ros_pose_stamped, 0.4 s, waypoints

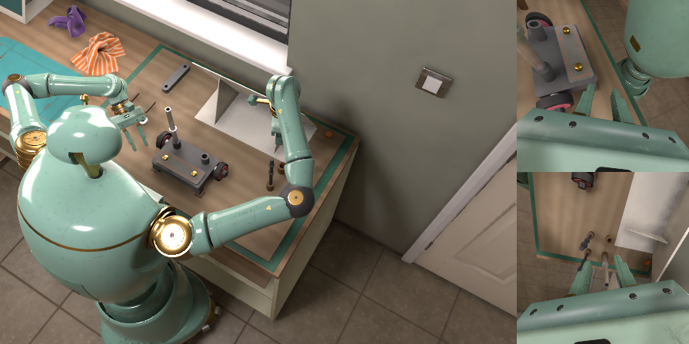R 531 -282 1078, 0 1 -100, 90 44 0, 40. L 345 147 909, -38 -66 -65, -87 50 0, 30. Base. Camera -167 -631 2248, 41 25 -88, 52 -85 0
right_pose: {position: {x: 0.5305, y: -0.2825, z: 1.0778}, orientation: {x: -0.528, y: -0.849, z: -0.004, w: 0.003}}
right_gripper: {position: 0.0404}
left_pose: {position: {x: 0.3446, y: 0.1474, z: 0.9095}, orientation: {x: 0.453, y: -0.786, z: 0.213, w: 0.363}}
left_gripper: {position: 0.0299}
base: {forward: 0.0000, left: 0.0000, turn_left: 0.000}

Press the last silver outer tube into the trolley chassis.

right_pose: {position: {x: 0.5570, y: -0.3688, z: 1.0683}, orientation: {x: -0.573, y: -0.820, z: 0.001, w: 0.002}}
left_pose: {position: {x: 0.3447, y: 0.1472, z: 0.9095}, orientation: {x: 0.453, y: -0.786, z: 0.212, w: 0.363}}
left_gripper: {position: 0.0305}
base: {forward: 0.0000, left: -0.0001, turn_left: 0.000}
